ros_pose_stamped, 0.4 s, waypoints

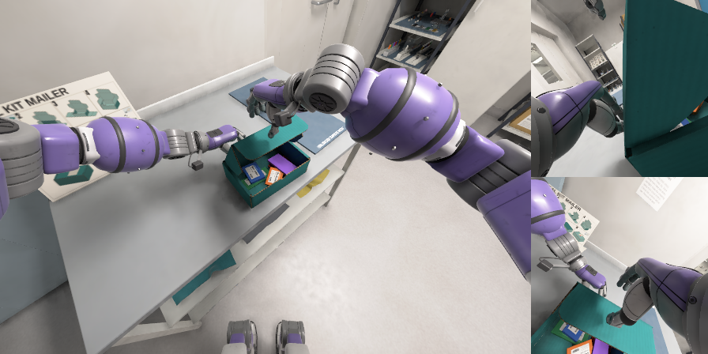R 509 8 1066, 20 16 -97, 77 58 26, 57, tips 15 11 124, 21 83 125, 4 83 125, -12 83 122. L 585 83 889, 23 -42 -88, -58 66 -47, 3, tips 15 -37 124, 21 -56 125, 4 -56 125, -12 -57 121. Base. Head 0 54. Camera 126 0 1373, 58 0 -81, 0 -100 0
right_pose: {position: {x: 0.5094, y: 0.0078, z: 1.0658}, orientation: {x: 0.441, y: 0.888, z: 0.116, w: 0.057}}
right_gripper: {position: 0.0573}
right_thumb: {thumb_x: 0.0151, thumb_y: 0.0107, thumb_z: 0.1244}
right_index: {index_x: 0.0212, index_y: 0.0828, index_z: 0.1253}
right_middle: {middle_x: 0.0041, middle_y: 0.0831, middle_z: 0.1254}
right_ring: {ring_x: -0.0125, ring_y: 0.0834, ring_z: 0.1217}
left_pose: {position: {x: 0.5854, y: 0.0829, z: 0.8892}, orientation: {x: -0.332, y: 0.911, z: -0.244, w: 0.039}}
left_gripper: {position: 0.0034}
left_thumb: {thumb_x: 0.0151, thumb_y: -0.0375, thumb_z: 0.1242}
left_index: {index_x: 0.0207, index_y: -0.0559, index_z: 0.1251}
left_middle: {middle_x: 0.0039, middle_y: -0.0559, middle_z: 0.1251}
left_ring: {ring_x: -0.0125, ring_y: -0.0566, ring_z: 0.1214}
base: {forward: 0.0000, left: 0.0000, turn_left: 0.000}
head: {pan: 0.001, tilt: 0.951}

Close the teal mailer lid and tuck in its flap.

right_pose: {position: {x: 0.5079, y: 0.0076, z: 1.0504}, orientation: {x: 0.440, y: 0.888, z: 0.122, w: 0.059}}
right_gripper: {position: 0.0570}
right_thumb: {thumb_x: 0.0151, thumb_y: 0.0108, thumb_z: 0.1244}
right_index: {index_x: 0.0211, index_y: 0.0826, index_z: 0.1253}
right_middle: {middle_x: 0.0042, middle_y: 0.0831, middle_z: 0.1254}
right_ring: {ring_x: -0.0124, ring_y: 0.0836, ring_z: 0.1217}
left_pose: {position: {x: 0.5855, y: 0.0829, z: 0.8891}, orientation: {x: -0.331, y: 0.911, z: -0.244, w: 0.039}}
left_thumb: {thumb_x: 0.0152, thumb_y: -0.0373, thumb_z: 0.1241}
left_index: {index_x: 0.0210, index_y: -0.0566, index_z: 0.1253}
left_middle: {middle_x: 0.0039, middle_y: -0.0557, middle_z: 0.1257}
base: {forward: 0.0000, left: -0.0001, turn_left: 0.000}
head: {pan: 0.003, tilt: 0.950}
